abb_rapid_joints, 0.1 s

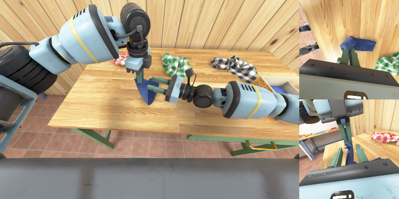R joints 104 47 -97 115 81 10 169, 511 -11 932, 37 93 -3, 93 -36 2, 40. L joints 118 16 -77 87 -93 102 139, 529 40 938, 0 0 -100, 93 -36 0, 6. Torso joints 358. Base. Head 0 55. Camera 203 0 1248, 57 0 -82, 0 -100 0
T_ROB_R: MoveAbsJ [103.6,47.3,-96.7,115.0,81.5,10.3,168.6], vmax, fine, tool0;
T_ROB_R: g_MoveTo 40.4;
T_ROB_L: MoveAbsJ [118.4,15.7,-77.0,86.7,-92.7,102.1,139.3], vmax, fine, tool0;
T_ROB_L: g_MoveTo 6.0;
Set_torso [357.6];
Set_base [0.0,0.0,0.0];
Set_head [0.1,55.0];

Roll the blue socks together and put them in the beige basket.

T_ROB_R: MoveAbsJ [102.6,45.1,-95.6,113.7,87.2,9.6,162.6], vmax, fine, tool0;
T_ROB_L: MoveAbsJ [118.3,15.7,-77.1,86.7,-92.8,102.1,139.3], vmax, fine, tool0;
T_ROB_L: g_MoveTo 7.3;
Set_torso [358.8];
Set_base [0.0,-0.1,0.0];
